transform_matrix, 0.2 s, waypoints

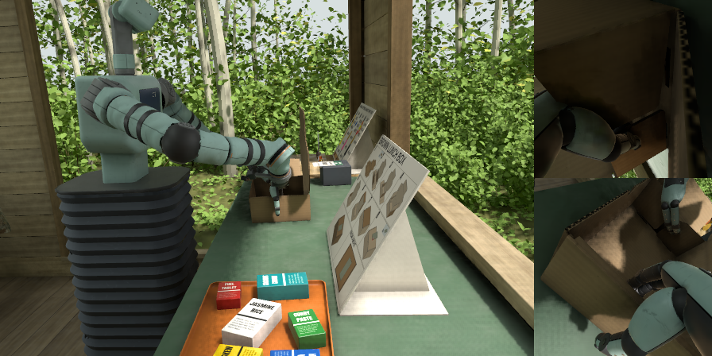R 481 -133 36, 0 -10 -100, -1 100 -10, 46, tips 13 13 104, 18 71 105, 3 72 106. L 495 120 47, 85 17 -49, -16 98 5, 0, tips 14 -35 104, 18 -44 104, 6 -44 105. Base. Camera 556 -1359 434, -8 97 -24, 100 7 -6
right matrix: -1.000 -0.011 0.002 0.481 -0.011 0.995 -0.097 -0.133 -0.001 -0.097 -0.995 0.036; gripper: 0.046; thumb: 0.013 0.013 0.104; index: 0.018 0.071 0.105; middle: 0.003 0.072 0.106
left matrix: -0.494 -0.165 0.854 0.495 -0.037 0.985 0.169 0.120 -0.869 0.052 -0.493 0.047; gripper: 0.000; thumb: 0.014 -0.035 0.104; index: 0.018 -0.044 0.104; middle: 0.006 -0.044 0.105
base: 0.000 0.000 0.000

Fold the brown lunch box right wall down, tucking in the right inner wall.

right matrix: -1.000 -0.010 0.001 0.481 -0.010 0.995 -0.098 -0.133 0.000 -0.098 -0.995 0.035; gripper: 0.041; thumb: 0.013 0.017 0.104; index: 0.018 0.070 0.105; middle: 0.003 0.071 0.106
left matrix: -0.478 -0.166 0.862 0.496 -0.033 0.985 0.171 0.121 -0.878 0.053 -0.476 0.042; thumb: 0.021 -0.073 0.078; index: 0.015 -0.022 0.091; middle: 0.004 -0.031 0.097
